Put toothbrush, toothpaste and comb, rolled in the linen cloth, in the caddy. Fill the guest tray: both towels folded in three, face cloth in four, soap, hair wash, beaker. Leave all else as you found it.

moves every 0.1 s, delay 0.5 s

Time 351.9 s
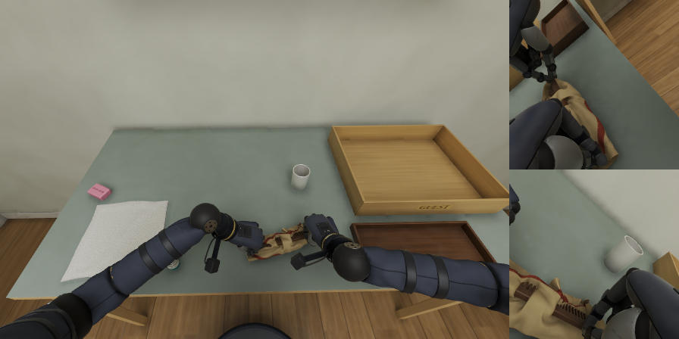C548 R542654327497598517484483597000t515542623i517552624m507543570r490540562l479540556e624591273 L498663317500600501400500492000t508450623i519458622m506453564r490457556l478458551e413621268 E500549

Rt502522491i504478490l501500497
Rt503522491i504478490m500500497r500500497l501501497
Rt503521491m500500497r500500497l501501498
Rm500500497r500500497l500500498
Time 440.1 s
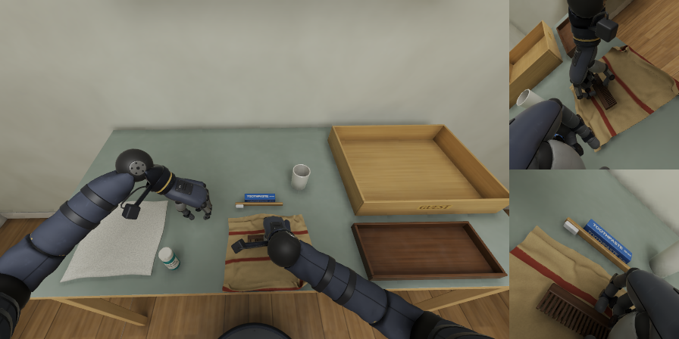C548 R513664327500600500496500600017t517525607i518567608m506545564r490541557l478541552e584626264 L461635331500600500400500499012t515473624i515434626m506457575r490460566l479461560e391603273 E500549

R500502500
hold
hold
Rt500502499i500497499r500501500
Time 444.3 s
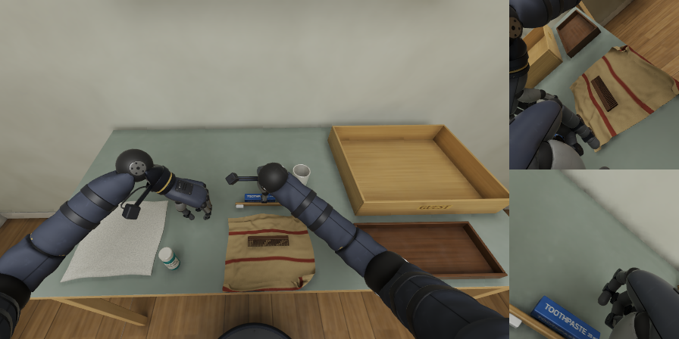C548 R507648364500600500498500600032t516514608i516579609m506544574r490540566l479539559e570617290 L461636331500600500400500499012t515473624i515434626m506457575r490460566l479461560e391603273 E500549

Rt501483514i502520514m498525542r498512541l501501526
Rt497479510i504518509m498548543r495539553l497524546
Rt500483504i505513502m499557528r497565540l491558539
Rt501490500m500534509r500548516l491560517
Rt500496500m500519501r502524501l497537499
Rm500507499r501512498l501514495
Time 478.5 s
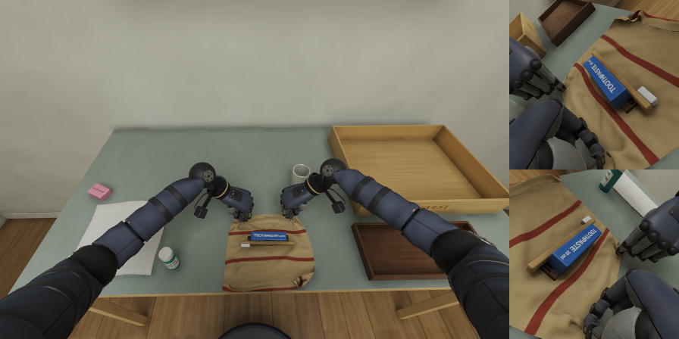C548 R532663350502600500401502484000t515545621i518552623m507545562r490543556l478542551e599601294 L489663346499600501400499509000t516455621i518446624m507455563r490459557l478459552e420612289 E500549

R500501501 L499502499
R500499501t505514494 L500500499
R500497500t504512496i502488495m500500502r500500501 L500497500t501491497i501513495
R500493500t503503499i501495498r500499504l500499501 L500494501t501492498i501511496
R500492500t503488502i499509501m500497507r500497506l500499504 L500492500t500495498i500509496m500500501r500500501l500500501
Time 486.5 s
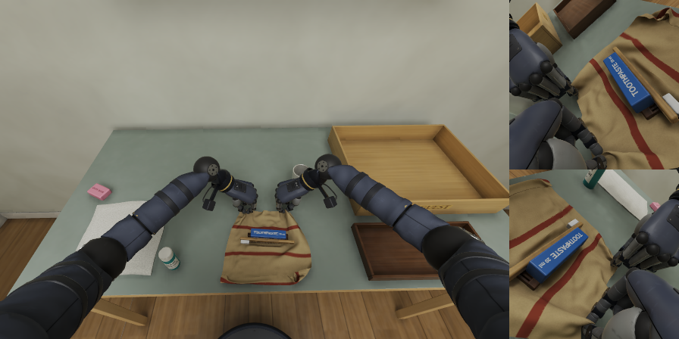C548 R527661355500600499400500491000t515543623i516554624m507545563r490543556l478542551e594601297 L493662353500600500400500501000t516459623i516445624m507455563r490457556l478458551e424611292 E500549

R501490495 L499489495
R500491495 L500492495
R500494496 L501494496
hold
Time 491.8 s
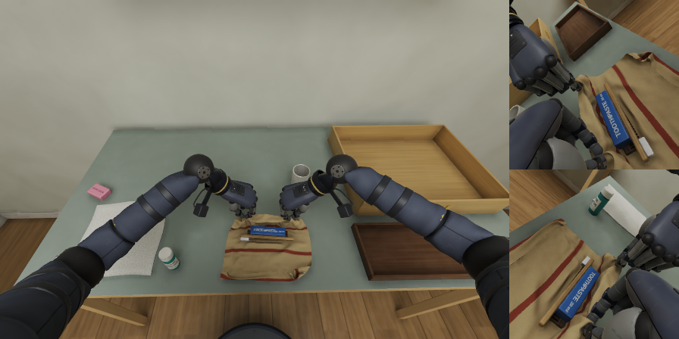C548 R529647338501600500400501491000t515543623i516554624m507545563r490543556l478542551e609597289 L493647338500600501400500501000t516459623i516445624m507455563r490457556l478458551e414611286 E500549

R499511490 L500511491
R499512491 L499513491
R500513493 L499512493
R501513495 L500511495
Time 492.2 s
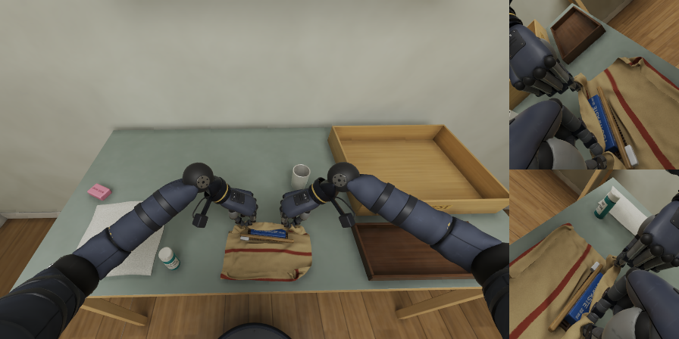C548 R529649332501600500400501491000t515543623i516554624m507545563r490543556l478542551e611598286 L493650332500600501400500501000t516459623i516445624m507455563r490457556l478458551e412613282 E500549

R501512497 L500509497
R500510498 L500507498
R500507499 L500505499
R500506500 L500504499
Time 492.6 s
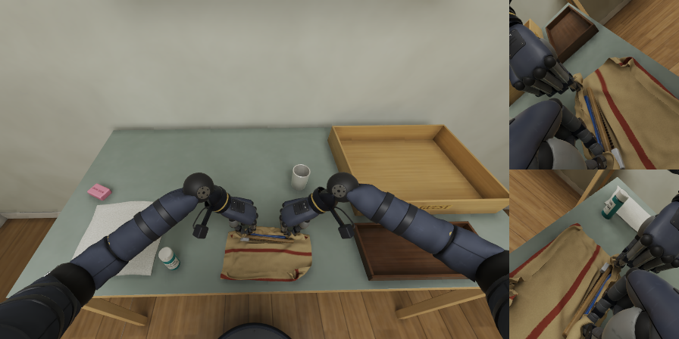C548 R528654328501600499400500491000t515543623i516554624m507545563r490543556l478542551e611599283 L493655329500600500400500501000t516459623i516445624m507455563r490457556l478458551e411615279 E500549

R500504500 L501503500
hold
L500500500
hold
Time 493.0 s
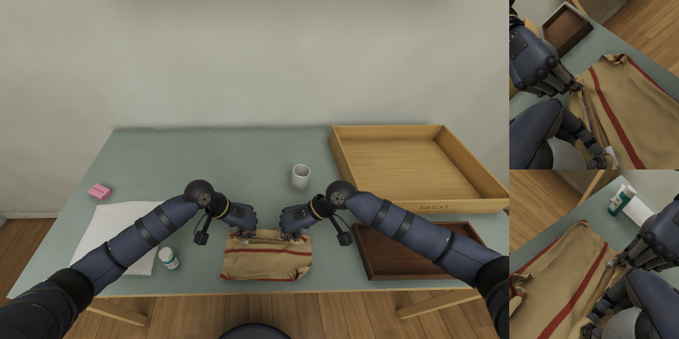C548 R529658327500600499400500491000t515543623i516554624m507545563r490543556l478542551e611601282 L493658327500600501400500501000t516459623i516445624m507455563r490457556l478458551e411616278 E500549

hold
hold
hold
hold
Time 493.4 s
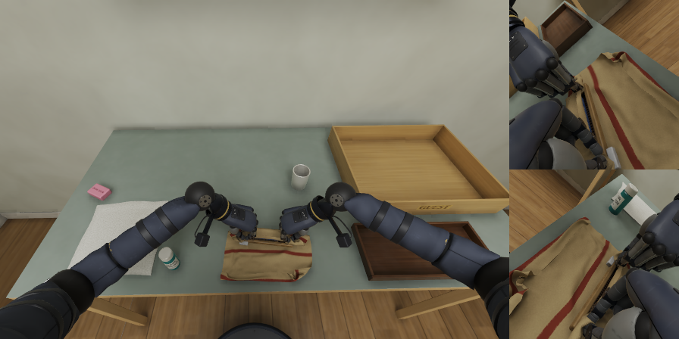C548 R529659327500600500400500491000t515543623i516554624m507545563r490543556l478542551e611601282 L493659327500600501400500501000t515459623i516445624m507455563r490457556l478458551e412616278 E500549

R500500499 L500500499
R500500498 L500500498
R500501496 L500500497
R500501494 L500500496
R501501493 L499500495
R501501492 L499500494
R501501492 L500501494
R502501492 L500501493
R502502492 L500502493
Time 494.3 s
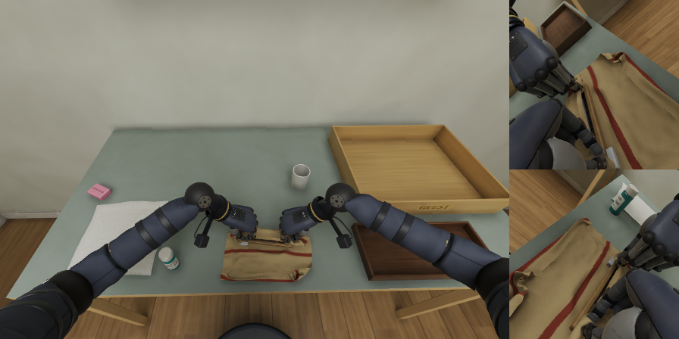C548 R529659326500600499400500491000t515543623i516554624m507545563r490543556l478542551e612601281 L493659326500600501400500501000t515459623i516445624m507455563r490457556l478458551e411616277 E500549

R501502492 L500504493
R501503494 L500504494
R500503495 L499504495
R500502497 L499503497
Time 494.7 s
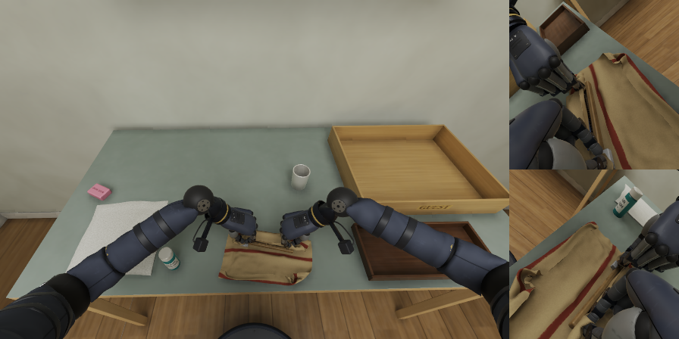C548 R529660323501600499400500491000t515543623i516554624m507545563r490543556l478542551e613601279 L493659324500600501400500501000t515459623i516445624m507455563r490457556l478458551e410616275 E500549

R500502498 L500503498
hold
hold
hold
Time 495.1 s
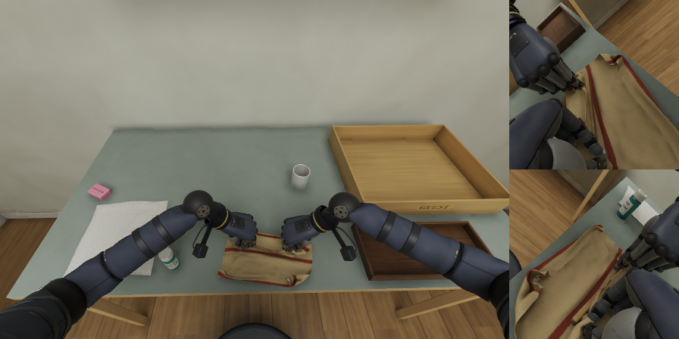C548 R530661320500600499400500491000t515543623i516554624m507545563r490543556l478542551e614601277 L493660321500600501400500501000t515459623i516445624m507455563r490457556l478458551e409617273 E500549

hold
hold
hold
Rt502513495i502487495m500500501r500499501l500500501 Lt501486494i502514494m500500501r500500501
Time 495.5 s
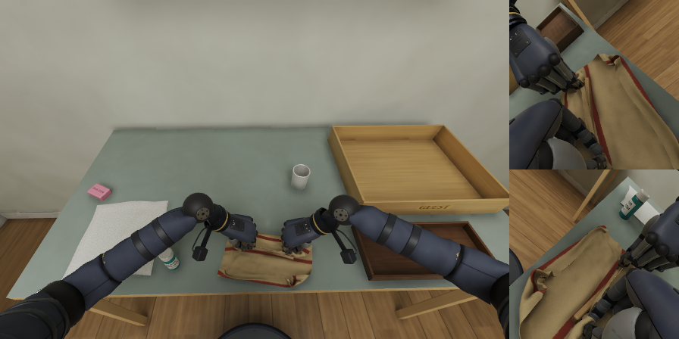C548 R530661319501600499400501491000t515543623i517554624m507545563r490543556l478542551e614601277 L493661320500600501400500501000t515459623i517445624m507455563r490457556l478458551e409617273 E500549

Rt501504498i501494498m500500504r500498504l501498503 Lt501494498i501506498m500500504r500501504l500501501
Rt501489501i499508501m499499509r500498507l500499505 Lt500509501i499493501m499501509r500502508l500501504
Rt500485502i498511502m499499509r500498508l500498504 Lt500512501i499490501m499501509r500501505l501502507
Rt500485502i498512502 Lt499514502i498488502
Rt500492501m500500503r500499503l500500502 Lt499507501i498489502m500500503r500500502
Rt500498500l501500502 Lt500502500i499492501l500500502
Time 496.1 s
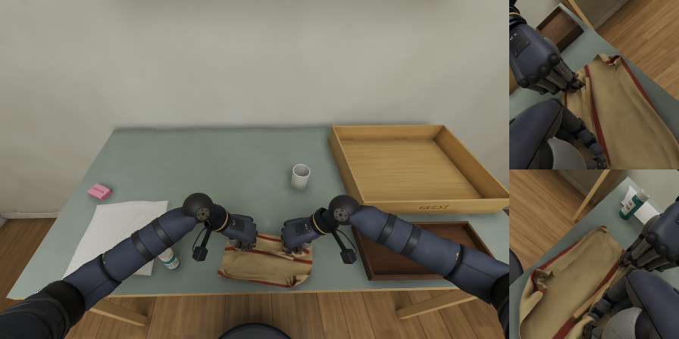C548 R530661319501600499400500491000t515543623i516554624m507545563r490543556l478542552e614601277 L493661320500600501400500501000t515459623i516445624m507455563r490457556l478458551e409617273 E500549

Rm500500501r500500501 Li500499500m500500501r500500502
Ri500501500l500500502 Li500502500r500500502
Rl500500501 Li500503500
Ri500500499 Lr500501501
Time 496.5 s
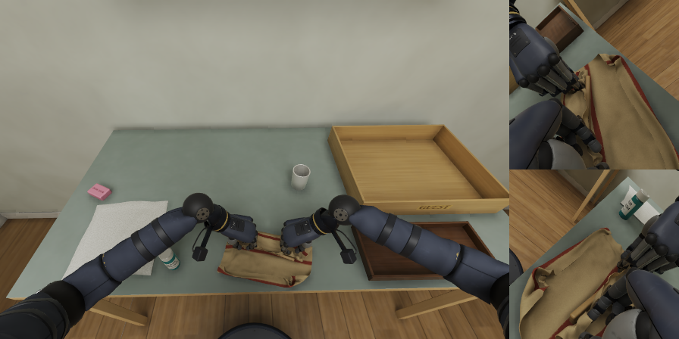C548 R530661319501600499400500491009t515530624i515563625m506544573r490540565l478540556e614601277 L493661320500600501400500501008t515470624i516438625m506456573r490459562l479460557e409617273 E500549

Ri500499500l501499501
hold
hold
R500499499 L500498500
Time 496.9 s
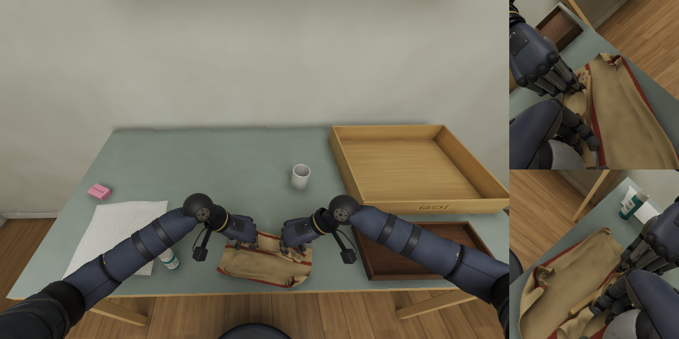C548 R530661319500600499400500491012t515528624i515566626m506544574r490540566l478540559e614601277 L493662320500600500400500501012t515472624i515433626m506456574r490459565l478460559e409617273 E500549

R500497499 L499497500
R500495499 L499495500
R500493499 L499494500
R500492498 L500492499
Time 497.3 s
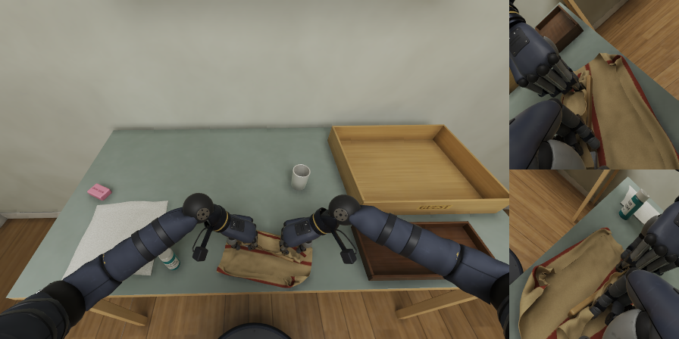C548 R530661319501600499400500491012t515528624i515565626m506544574r490540566l479539560e614601277 L493661320500600500400500501011t515472624i515434626m506456574r490460566l478460559e409617273 E500549

R500490497 L500491497
R501490497500501500500 L499490496
R502490496500502500500t500499500i500501500 L498490495500501500500t500502501i500499500
R502490492500505500500 L495491492500503500500
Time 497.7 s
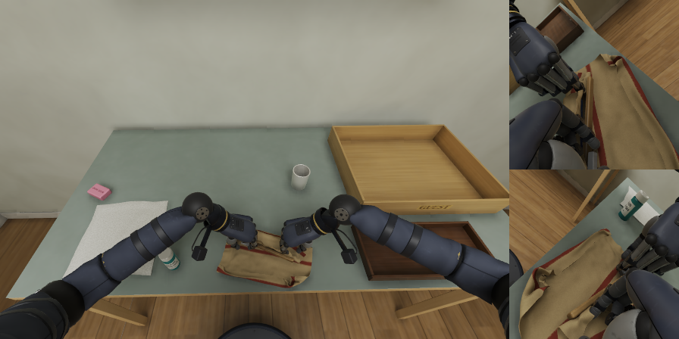C548 R530660319500600499400500491012t515528624i515565626m506544574r490540566l479539560e615600277 L493660320500600501400500501011t515472624i515434626m506456574r490460566l478460559e409617273 E500549

R503491488500508500500t500498500i500502500 L490491489500505500500t500502500i500498500
R504491482500510500500 L485491486500505500500
R505491478500509500500t500498500i500503500 L482491483500505500500t500502500i500498500
R505492478500508500500 L482493482500504500500
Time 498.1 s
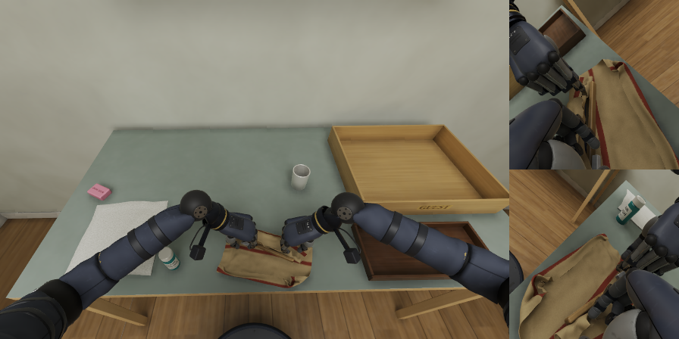C548 R530656317501600499400500492012t515528624i515565626m506544574r490540566l479539560e617598276 L492656319500600501400500501011t515472624i515434626m506456574r490460566l478460559e408616273 E500549

R504493481500507500500t500498500 L484495484499504500500
R502495485500505500500 L487496488499503500500t500501500
R502497489500503500500e506493494 L490498492500502500500
L495499496
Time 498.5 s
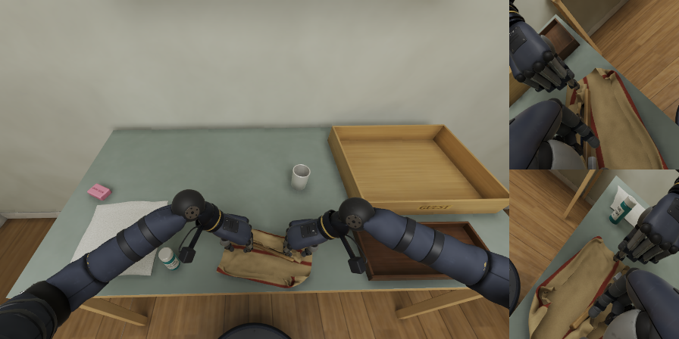C548 R532652311500600499400500504015t515526624i515567626m506544574r490540566l479539560e622595270 L487652314500600501400500508015t515474624i515432626m506456574r490460566l478460559e401613270 E500549

hold
hold
R500500500
hold
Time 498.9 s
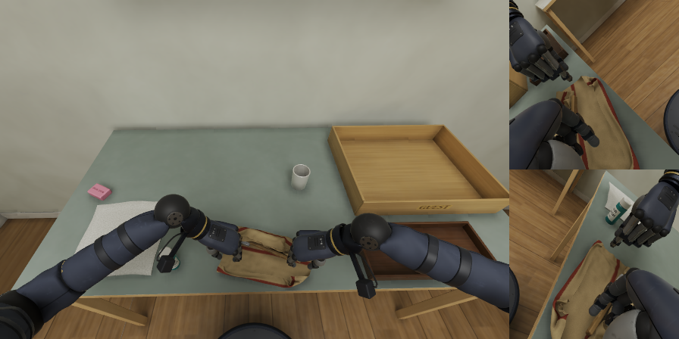C548 R533649304500600500401500513017t515524624i515569626m506544574r490540566l479539560e626592265 L481650307500600501401500513017t515475625i515431626m506456574r490460566l478460559e395611266 E500549

R499501499 L500501499i499499500
R497502498500499500500 L501503499
R495504496500497500500t500498500i499502500 L502504498500501500500t500501500i499498500
R494506494500495500500 L503506497i500498500
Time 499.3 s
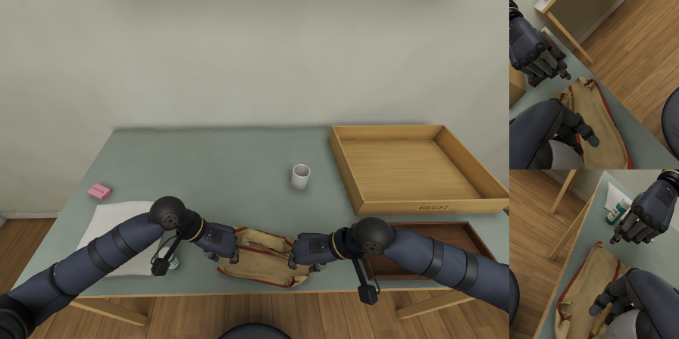C548 R534649303500600500401500513018t515524624i515569626m506544574r490540566l479539560e626592265 L480650307500600501401500513017t515476625i515431626m506456574r490460566l478460559e395610266 E500549

R492508493500493500500t501497500i500503500 L503508496500501500500t500503500i500497500
R490509493500492500500 L504509495500502500500
R491510495500492500500t500497500i500504500 L503510495500502500500t500503500i500497500
R492510496500491500500 L502510496500502500500
R495509497500492500500t500497500 L502509497500502500500t500502500
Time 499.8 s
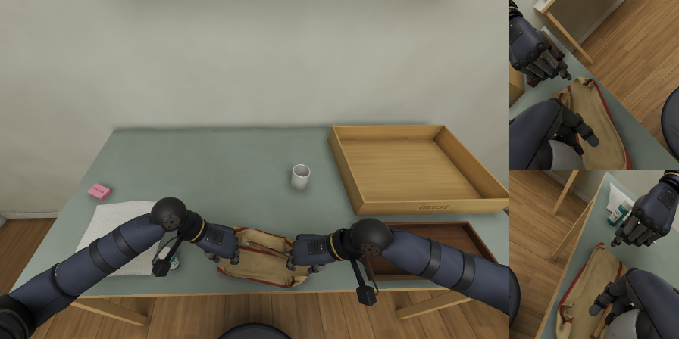C548 R532650302500600500401500511018t515524624i515569626m506544574r490540566l479539560e626593265 L481651306500600501401500514017t515476625i515431626m506456574r490460566l478460559e396611266 E500549

R498509498500495500500 L501509499
R500509499500497500500t500499500 L500509500500501500500
R500509500 L500509500
R500509500 L500509500
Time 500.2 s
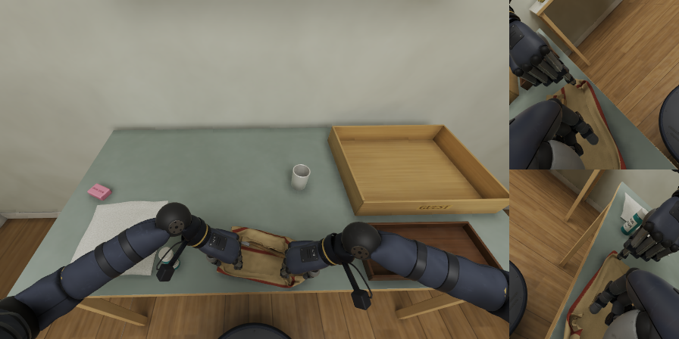C548 R528654299500600500400500498024t515520624i515574626m506544574r490540566l479539560e622597268 L482655304500600501401500517022t515479625i515427626m506456574r490460566l478460559e397612264 E500549

R499508500 L500509500
R499507500 L500507499
R500506500 L500506499
R501505500 L500504500
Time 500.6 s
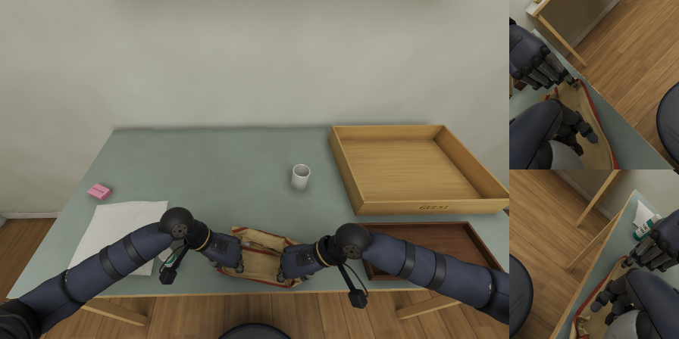C548 R527658298501600500400501491026t515518624i515575626m506544574r490540566l479539560e620599268 L483659304500600501402500519024t514480625i515426626m506456574r490460566l478460559e398613264 E500549

R500504500 L500503501
L500504501t501500500i500499500
hold
hold
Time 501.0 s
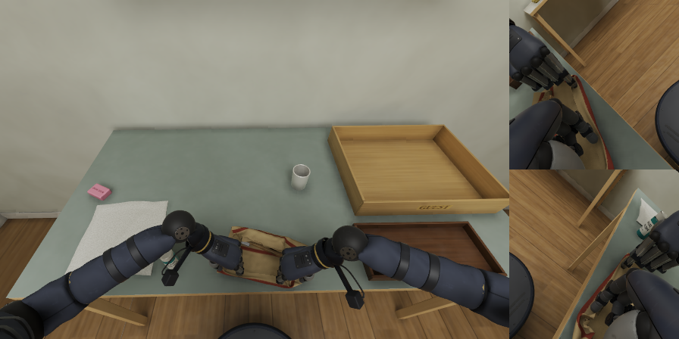C548 R527662298500600500400500491026t515518624i515575626m506544574r490540566l479539560e620600268 L483663304500600500402500519024t514480625i515426626m506456574r490460566l478460559e398614263 E500549

Ri500501500
Li499498500
hold
hold
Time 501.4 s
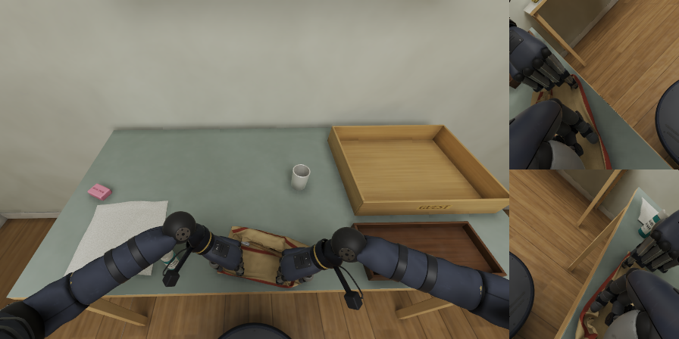C548 R527663299500600500400500491026t515518624i515574626m506544574r490540566l479539560e619600268 L483663304500600501402500519025t515481624i515427626m506456574r490460566l478460559e399614263 E500549

Rt500501500i500499500 L500503500i500501500
Rt500506499i500494499m500500499r500500499l500500499 Lt501494499i501506499m500500499r500500499
R500501501t501514498i501487498m500500497r500500497l500500498 L501503500t501486498i501513498m500500497r500500497l501500498
R499501501t501521495i502480495l501500497 L501503500t501479495i502520495
Rt502519495i503480494m500500497r500500497 L501502500t501481495i502520494m500500497r500500497l501500497
Rt501514496i502485495m500500497r500500497l501501497 Lt501486496i502515495m500500497r500500497
Rt500505499i500495499m500500497r500500497 L501500499t501494499i501506499m500500497r500500497l500500498
R499500499t499499502i499500502m500500497r500500497l500500498 Lt500497500i500503500m500500497r500500497l500500498
Rt499497502i499502502m500500497r500500497l500500498 Lt500498500i500503500m500500497r500500497l500500498
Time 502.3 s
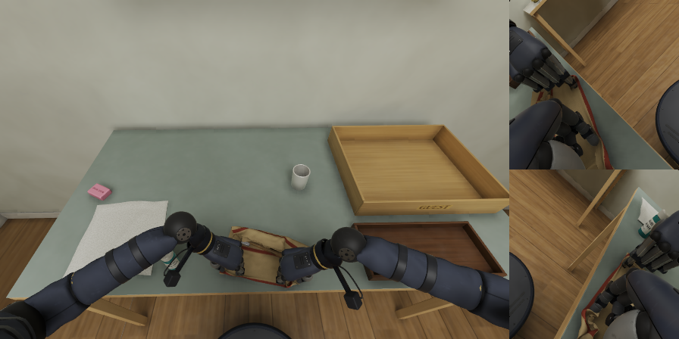C548 R527663299500600500400500491008t516531622i516564624m506544572r490540564l479539558e619600268 L484663304500600501402500519007t516469622i516437624m506456572r490460564l479460558e399614263 E500549

Rt500497502m500500497l500500498 L501500500t500500501i500501501m500500497l500499498
Ri500502502m500500497r500501498l500501498 Lt500501501i500500501m500500497r500499498l500499498
R499500500t500497501i499503502 L501500500t500501501i500499501l500499498
Rt500497501i499504502m500500501r500501501l500500501 L501501500t500502501i500498501m500499499r499498499
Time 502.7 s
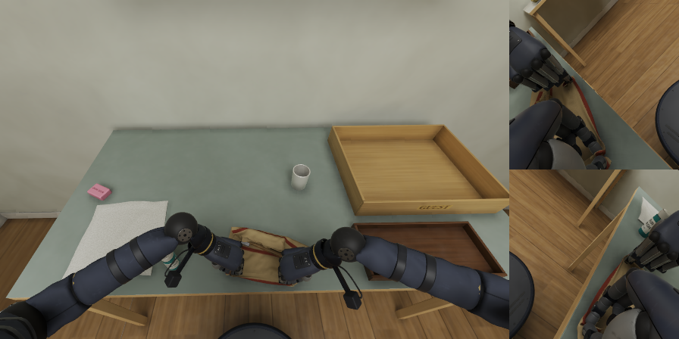C548 R527663299501600500400501491000t516541620i517553621m506544568r490540561l479540555e619600268 L484664304500600501402500519000t516461621i517445622m506456568r490460560l479460555e399615263 E500549

Rt500496502i499506502m500500510r500500508l500499507 L502501500t500500501i500499501m500500501r499498501l500500501
R499501501t500496502i499508502m500500507r500500506l500499505 Lt500497500i500502500r499499500l501500500
Ri499506502m500500507r499500506l500499505 Lt500494499i500505499m500499500
R499501500t500506498i500497499m500500502r499500501l500500501 L501501500t501489496i501510496m500499499r500499499l500499499
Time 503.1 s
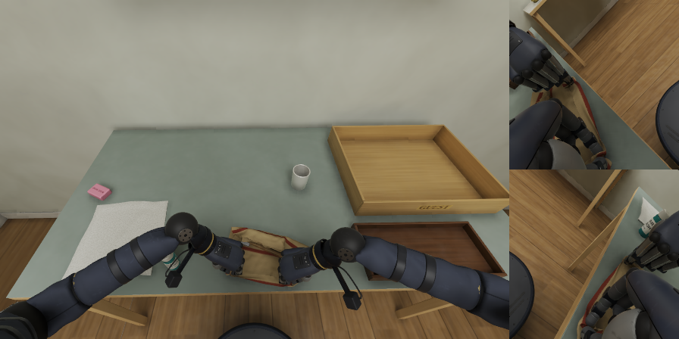C548 R526663299500600500400500491000t516537622i517554623m506544564r490540558l479540552e619601268 L484664304500600501402500519000t516462622i517445623m506456565r491459558l479459553e399615263 E500549

Rt501513496i502489497m500500498r500501498l500501498 Lt501488496i502512496r500499499
Rt502520493i503482493r500500497l501501497 L501501500t501486495i502513495m500500499r500499499
Rm500500497r500500497 L501501499t502485494i503514494m500500499l500500499
R499500500m500500497r500500497l501501498 Lt502483494i503515493m500500499r500500499
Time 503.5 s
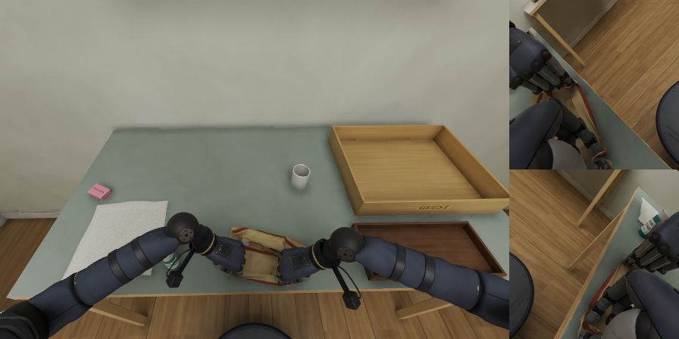C548 R526663299500600500400500491003t515533624i516558624m506544572r490540565l478539558e619601269 L485664304500600501402500519000t515461623i517446624m506456565r490458558l479459552e400615263 E500549

Rt501513495i502488495m500500497l500500498 L502501500i503516493
Rm500500497r500500497l500500498 L502502500
Rt502514494i503487494m500500497r500501497l500500498 Lt501483493
Ri503486494m500500497l500501498 Lt501483493
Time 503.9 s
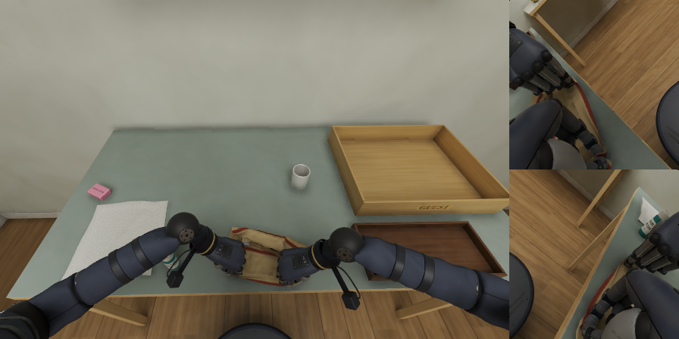C548 R526663299500600500400500491000t516542622i517551623m506544571r490540562l479540556e619601268 L485663303500600501402500519000t515461623i517447624m506455564r490457557l478458552e400615263 E500549

Rm500500497r500501498l500501498
R500500499m500500497r500501498l500501498
Ri495489495m500501498
R500500500i495490495
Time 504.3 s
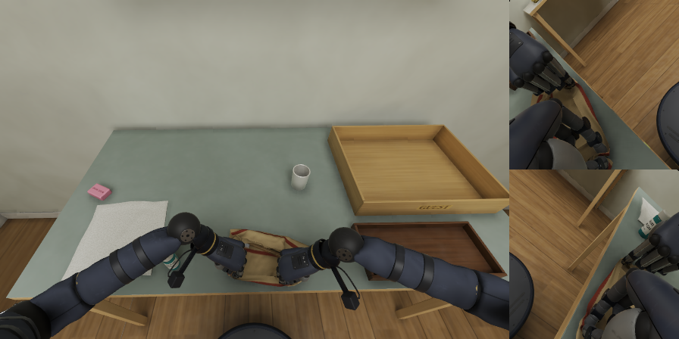C548 R526663299500600500400500491000t515542622i518552623m507544567r490541559l479540554e618601269 L486663303500600501402500519000t516461623i523448624m506455563r490457556l478458551e400615264 E500549

Rt504511496i498489494r499501499
Ri502487494
hold
Ri497494497 L500501500
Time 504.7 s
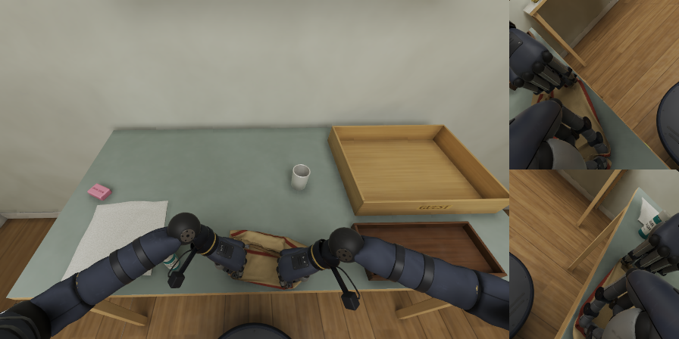C548 R526663298500600500400500491000t513546620i522548623m507544563r490542557l478542551e618601268 L486663303500600501402500519000t515460623i523448624m506455563r490457556l478458551e400615264 E500549

R500498500i496497498 L500499500
R500495501t504505498i497496498 L499497500
R501493502i499494497 L498493501
R501492502i501493497 L499490502
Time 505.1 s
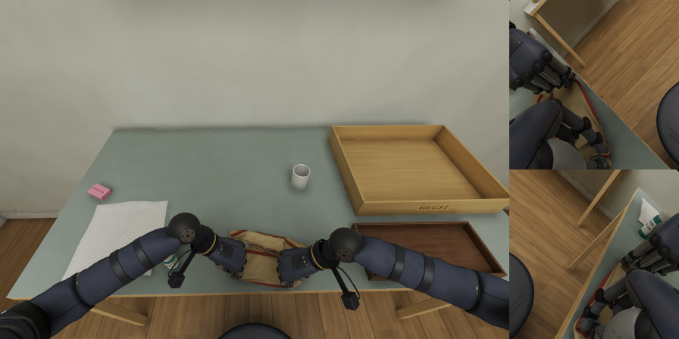C548 R526663298500600500400500491000t513552618i523542620m507545563r490543556l478542551e618601268 L486663303501600501402500519000t515460623i523448624m506455563r490457556l478458551e400615264 E500549

R502490502 L499489503
R502489503 L499489503
R503490503t508506498 L499489504
R503492503 L499492504
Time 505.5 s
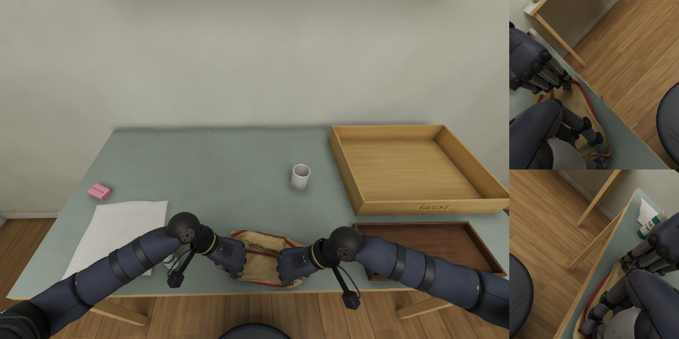C548 R526661299500600500400500491000t510552618i519543621m507545563r490543556l478542551e619600269 L485662303500600501402500519000t515460623i523448624m506455563r490457556l478458551e400615264 E500549

R502494503 L499495503
R501496502i501493496 L499497502
hold
hold
